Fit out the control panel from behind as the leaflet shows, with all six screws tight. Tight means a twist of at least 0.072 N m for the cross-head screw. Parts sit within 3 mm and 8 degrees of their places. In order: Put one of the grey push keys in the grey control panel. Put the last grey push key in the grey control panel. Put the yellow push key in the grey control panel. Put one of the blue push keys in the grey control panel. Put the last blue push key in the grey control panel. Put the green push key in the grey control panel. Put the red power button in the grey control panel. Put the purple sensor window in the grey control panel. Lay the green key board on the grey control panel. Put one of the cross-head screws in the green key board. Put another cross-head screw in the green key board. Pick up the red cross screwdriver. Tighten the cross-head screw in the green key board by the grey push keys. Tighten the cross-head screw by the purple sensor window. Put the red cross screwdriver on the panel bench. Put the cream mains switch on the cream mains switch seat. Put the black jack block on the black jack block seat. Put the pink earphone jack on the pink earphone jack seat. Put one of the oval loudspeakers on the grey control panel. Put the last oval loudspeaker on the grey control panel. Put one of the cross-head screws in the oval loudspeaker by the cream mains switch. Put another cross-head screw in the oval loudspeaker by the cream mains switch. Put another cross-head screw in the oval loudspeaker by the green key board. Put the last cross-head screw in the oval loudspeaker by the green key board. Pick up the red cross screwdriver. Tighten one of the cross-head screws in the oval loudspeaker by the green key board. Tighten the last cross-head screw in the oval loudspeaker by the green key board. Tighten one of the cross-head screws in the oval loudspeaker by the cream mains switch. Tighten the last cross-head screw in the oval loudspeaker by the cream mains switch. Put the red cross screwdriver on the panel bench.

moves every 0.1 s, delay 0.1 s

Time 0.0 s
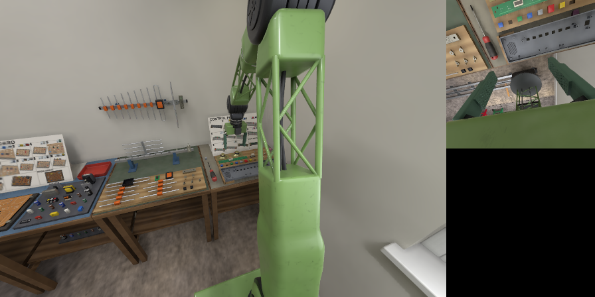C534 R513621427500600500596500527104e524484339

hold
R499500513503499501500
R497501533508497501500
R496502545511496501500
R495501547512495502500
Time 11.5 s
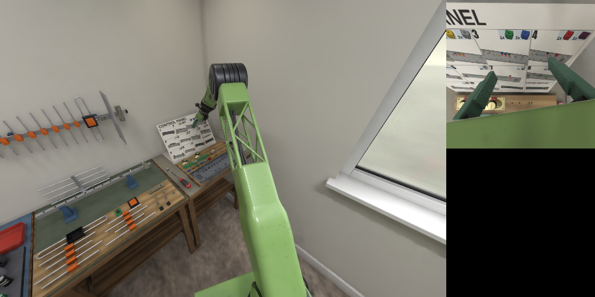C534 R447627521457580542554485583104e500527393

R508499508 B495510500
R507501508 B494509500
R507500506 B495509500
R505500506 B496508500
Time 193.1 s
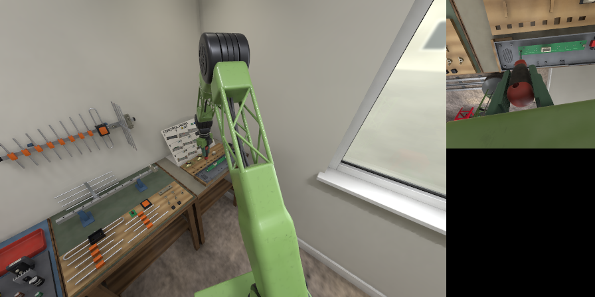C534 R468652448500600499557501582032e496508371

R500503500500526500500
R500504500500526500500
R500504500500526500500
R500504500500527500500
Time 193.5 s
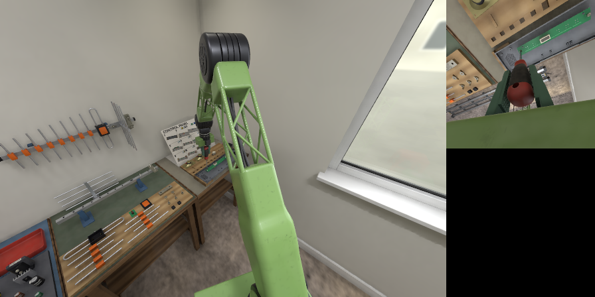C534 R468652448500600499587501550032e496508371

R500503500500527500500
R500503500500526500500
R500504500500526500500
R500504500500526500500
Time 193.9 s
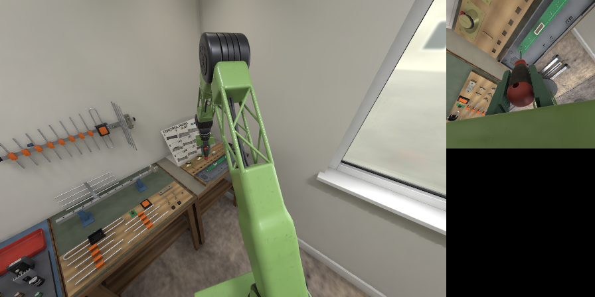C534 R468652448499600499599501516032e496507371

R498504500500526499500
R498504500500526499500
R500504500500526500500
R501503500500526501500
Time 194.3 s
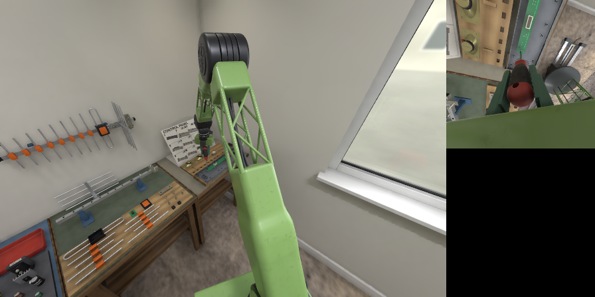C534 R468652448500600500596500472032e495508370

R501504500500527501500
R500504500500526500500
R500504500500526500500
R500503500500526500500
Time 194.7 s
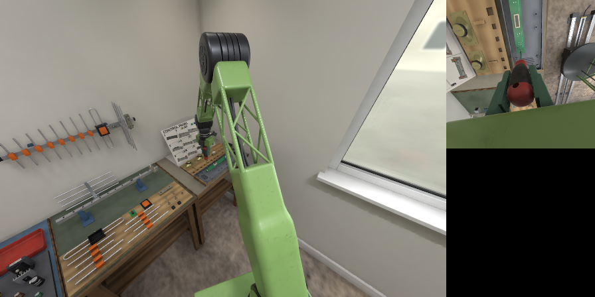C534 R468652448499600500577500436032e496507370

R500504500500526500500
R500504500500526500500
R500504500500526500500
R500503500500527500500
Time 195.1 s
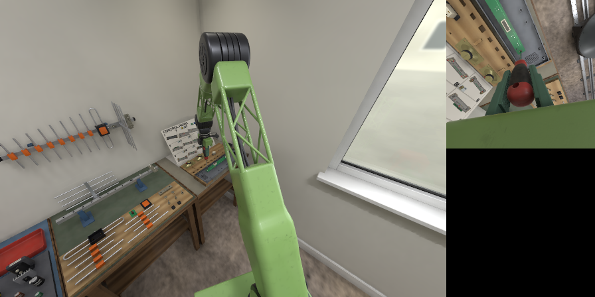C534 R468652448499600500547500412032e496507370

R500504500500527500500
R500504500500526500500
R500504500500526500500
R500503500500526500500
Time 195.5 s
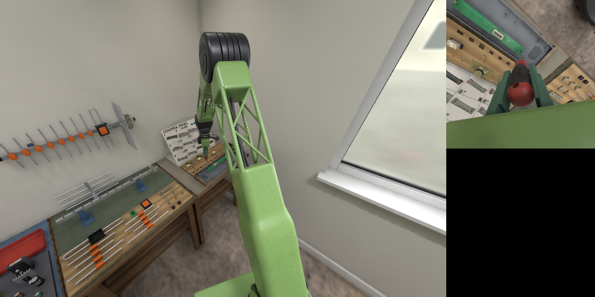C534 R468652448499600500508500400032e496507370

R500504500500526500500
R500504500500526500500
R501504500500526500500
R501502500500522500500
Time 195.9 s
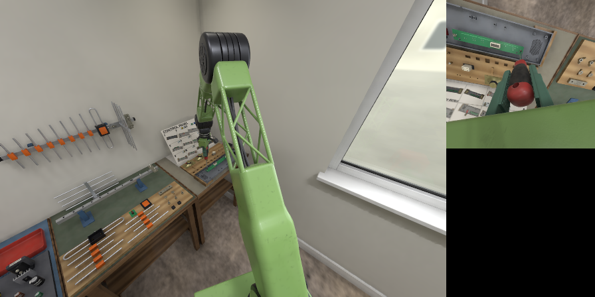C534 R468652448499600500469500405032e496507370

R499499500500510499500
R499499500500499499500
R500499500500496500500
R500499500500496500500
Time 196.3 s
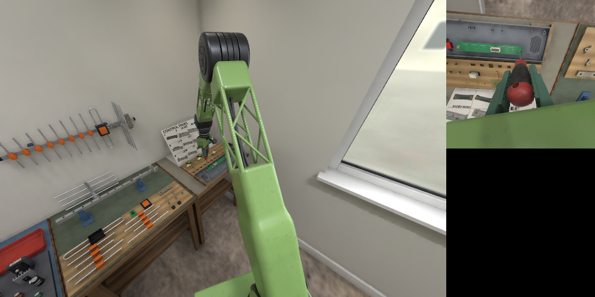C534 R468652448500600500463500407032e496507370

R500498500
R500497500
R500497500
hold
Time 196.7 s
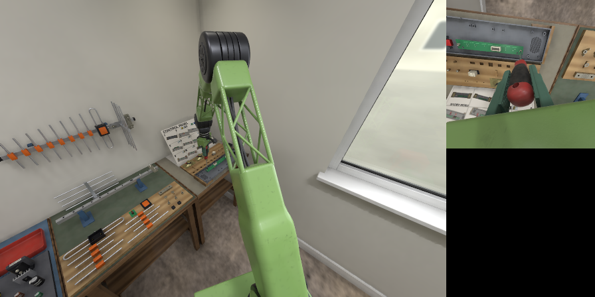C534 R468651448500600500465500406032e496507370

hold
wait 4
R500499500500499500500
R500499500500486500500
R501500500500470501500
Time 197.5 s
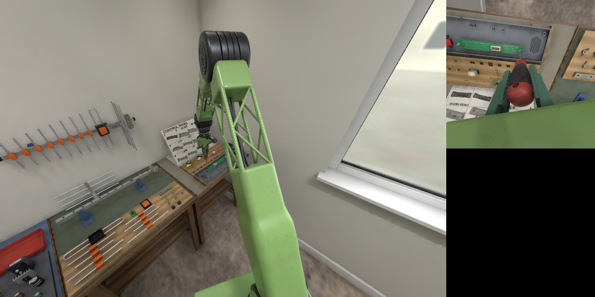C534 R468651448500600500469500405032e496507370

R501500499500463501500
R500500499500461500500
R499500500500461500500
R499500500500461500500
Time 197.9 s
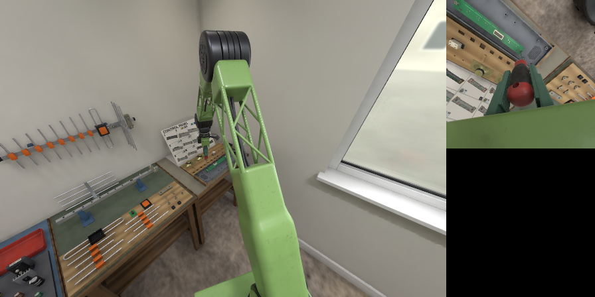C534 R468651447499600500532500405032e496507369

R500500499500461500500
R500500499500460500500
R500500500500460500500
R500499500500461500500
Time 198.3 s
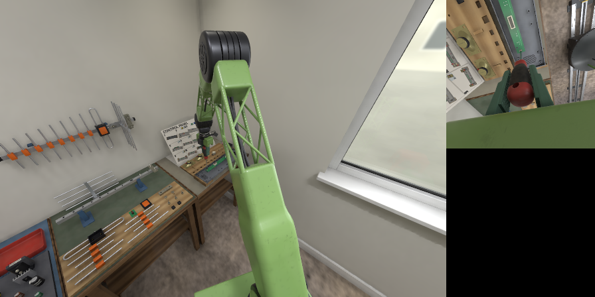C534 R468651447499600500581500441032e496507369

R500499500500461500500
R500500501499461500500
R500500501499461500500
R500500500500460500500
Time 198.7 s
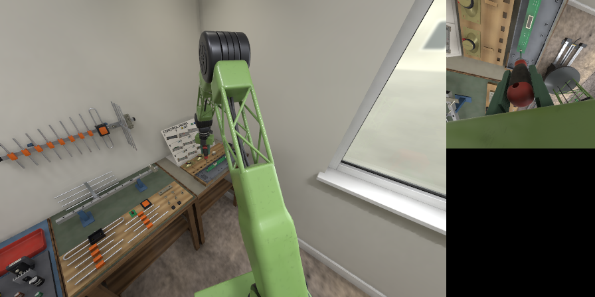C534 R468651448500600499600500490032e496507370

R500499500500460500500
R500500500500461500500
R500500499500461500500
R500499499500460500500
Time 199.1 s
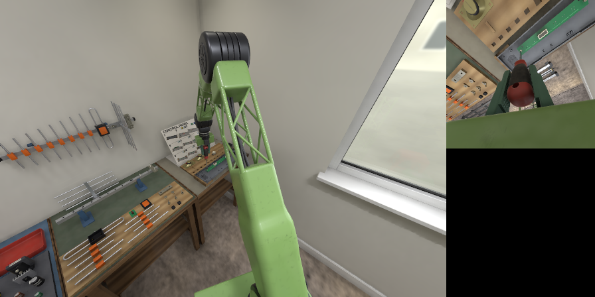C534 R468651447500600499587500549032e496507370

R500499500500460500500
R500500500500460500500
R500500500500462500500
R500500500500475500500
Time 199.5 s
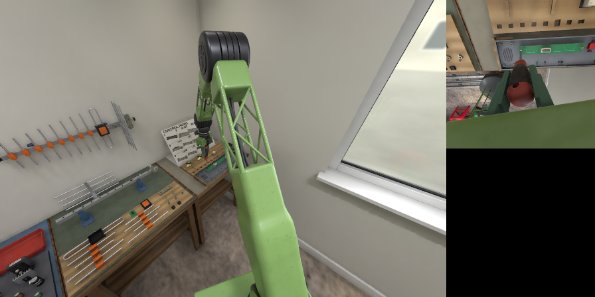C534 R467650447501600499536500593032e495507370

hold
hold
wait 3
R500501500
R500502500
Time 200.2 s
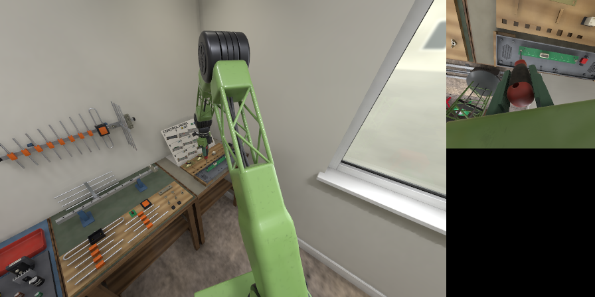C534 R467651447501600499529500596032e495507370

R500502500
R500502500
R500502500
R500502500
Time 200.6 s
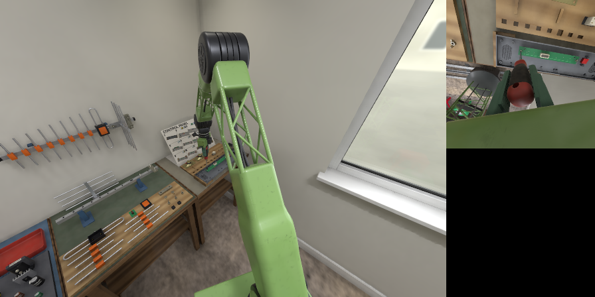C534 R467652447501600499529500596032e495507370

R500502499
hold
hold
hold
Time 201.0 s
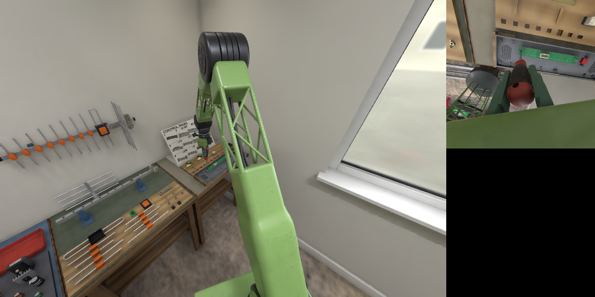C534 R468652447501600500529500596032e495507370

R499502499
hold
R499503499
hold
hold
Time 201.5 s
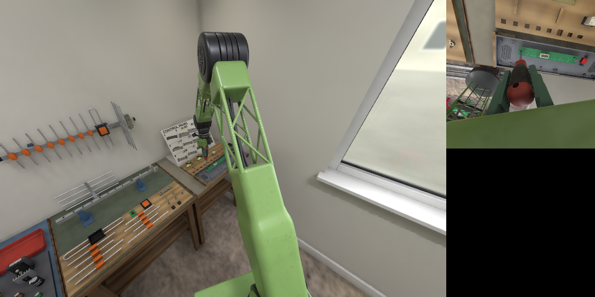C534 R467652447501600500529500596032e495507370

R500503500499504501500
R500503500499515501500
R500504500499524501500
R500504500499526501500
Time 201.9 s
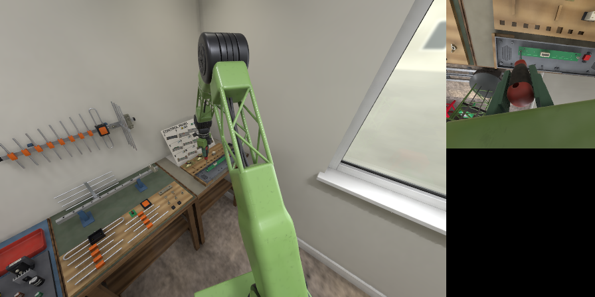C534 R467652447501600500543500590032e495508370

R500504500499526501500
R499503500499526500500
R499503499500526500500
R499504499500526500500
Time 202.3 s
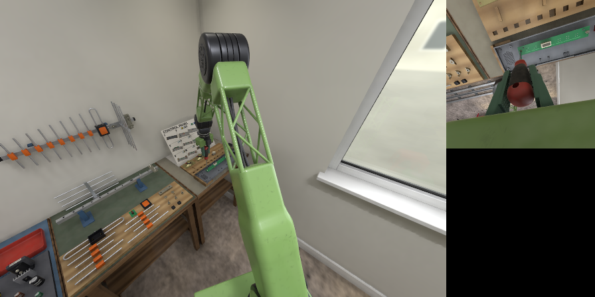C534 R468652448501600499575500567032e495508370

R501504499500526501500
R501504501499527501500
R501504501499527501500
R500503499500526500500
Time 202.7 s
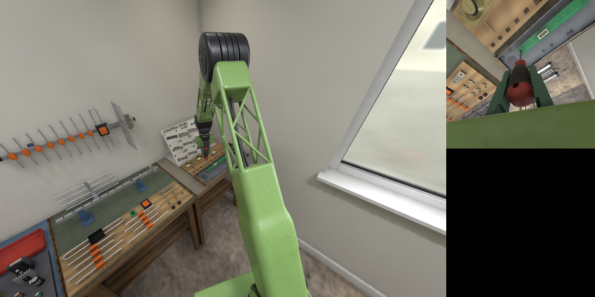C534 R468652448499600499595501532032e496508371

R499504500500526499500
R500503501499526500500
R499504500500526500500
R500504499501527500500
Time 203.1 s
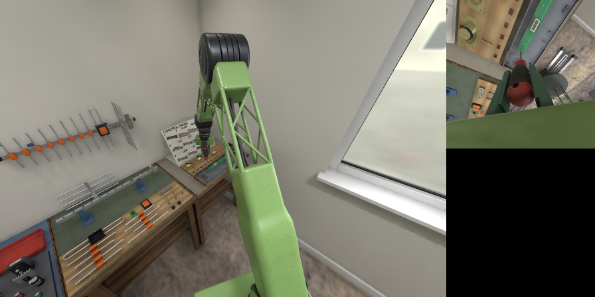C534 R468652448500600499600500498032e496508371

R500503500500526500500
R500504500500526500500
R500504500500527500500
R500503500500526500500
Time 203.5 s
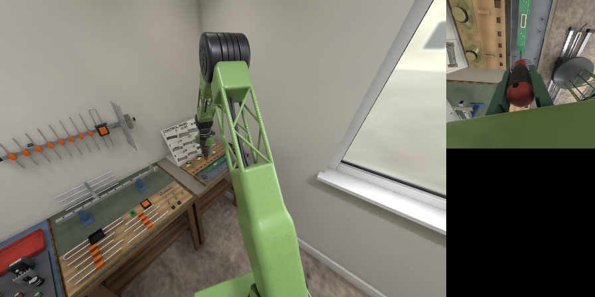C534 R468652448500600500589500454032e496507371

R500504500500526500500
R500504500500526500500
R500504500500526500500
R500503500500527500500
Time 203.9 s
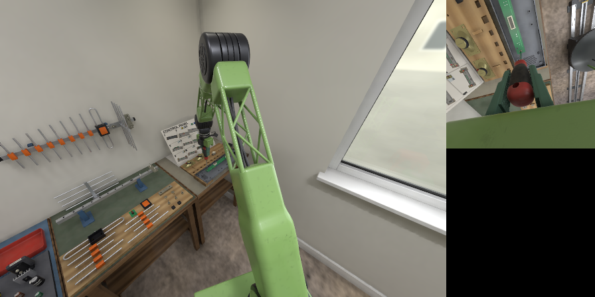C534 R468652448499600500564500423032e496507371

R500503500500527500500
R500504500500526500500
R500504500500526500500
R499504500500526499500
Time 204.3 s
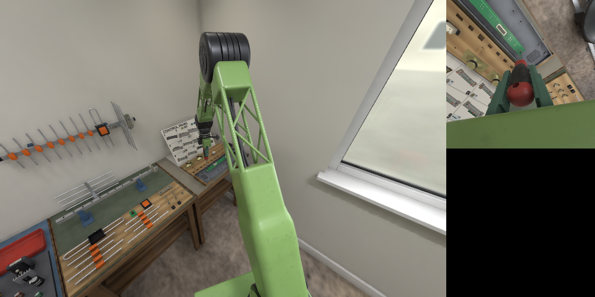C534 R468652448499600500529500404032e496507370

R500504500500526500500
R500503500500526500500
R500504500500527500500
R500504500500527500500
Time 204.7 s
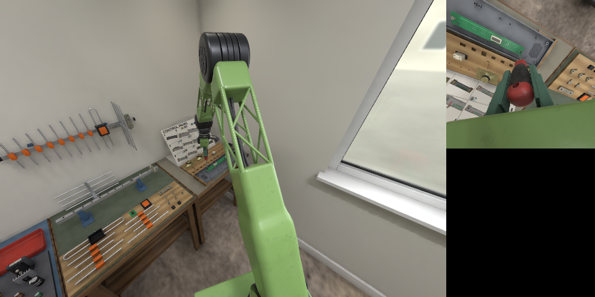C534 R468652448500600500489500401032e495507370

R500501500500520500500
R500499500500508500500
R500498500500499500500
R500499500500496500500
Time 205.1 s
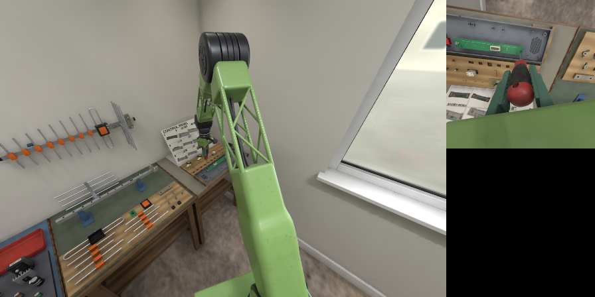C534 R468652448500600500468500405032e496507370

R500499500500496500500
hold
R500497500
hold
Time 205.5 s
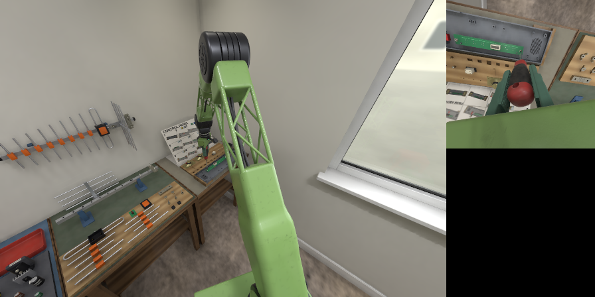C534 R468651448500600500472500404032e496507370

R500498500
hold
hold
hold
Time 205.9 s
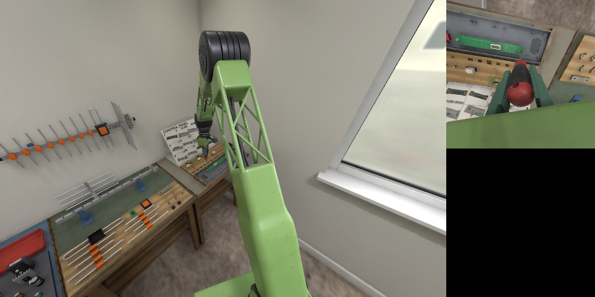C534 R468651448500600500472500404032e496507370

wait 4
R500500500500492500500
R500500500500476500500
R500499499500465500500
R500499499500462500500
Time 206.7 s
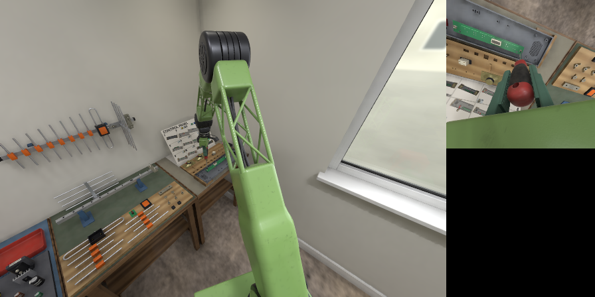C534 R468651447500600500504500400032e496507369

R499500499500461500500
R499501501499460500500
R500500501499461500500
R502500500500461501500
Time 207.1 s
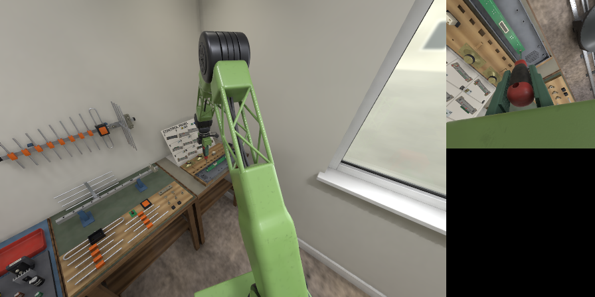C534 R468651448500600499554499416032e496507370

R501499500500461501500
R500499500500461500500
R500500500500460500500
R500500499500460500500
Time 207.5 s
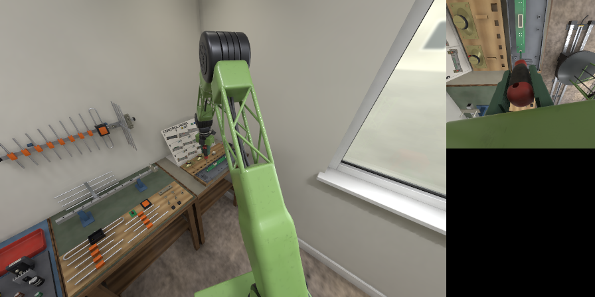C534 R468651448500600499595500469032e496507370

R500500500500461500500
R500500500500461500500
R500499500500461500500
R500499499500461500500
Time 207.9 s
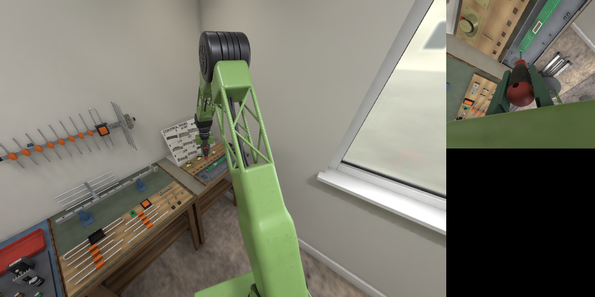C534 R468651447500600499598500522032e496507370

R500500499500460500500
R500500500500460500500
R500500500500460500500
R500500500500460500500
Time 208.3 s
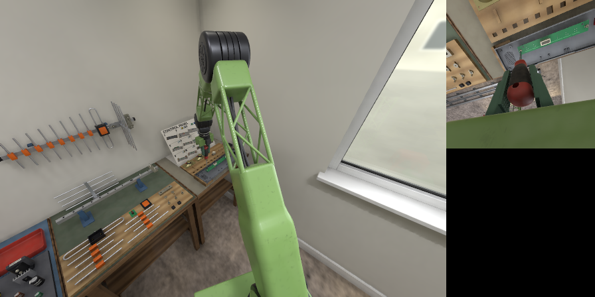C534 R468651447500600499561500579032e496507369

R500500500500460500500
R500500502499469500500
R501499500500486500500
R500500500500497500500
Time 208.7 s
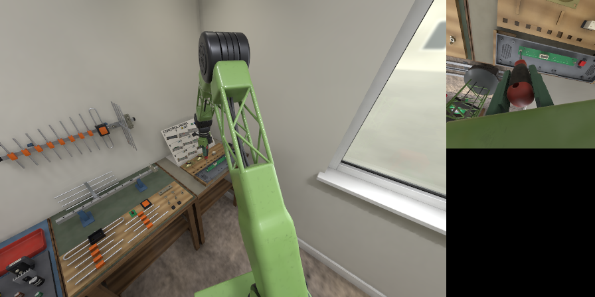C534 R468651448501600499522501597032e496507370

R500499500
hold
hold
hold
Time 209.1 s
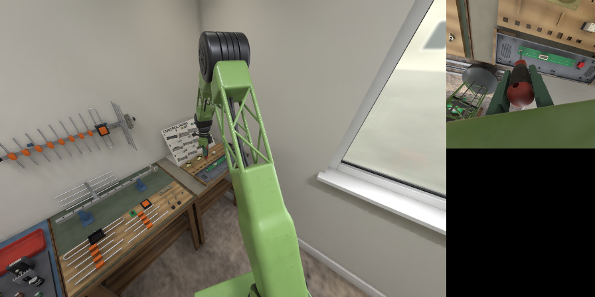C534 R468651448501600499522501598032e496507370

hold
R500500500
R500501500
R500502500
R500502500
R499502500
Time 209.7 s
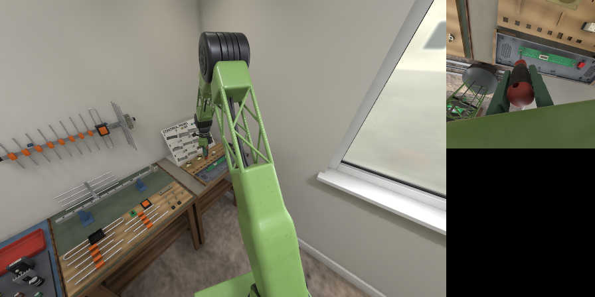C534 R468651447501600499522501598032e496507370

R499502500
R500502500
R500502500
hold
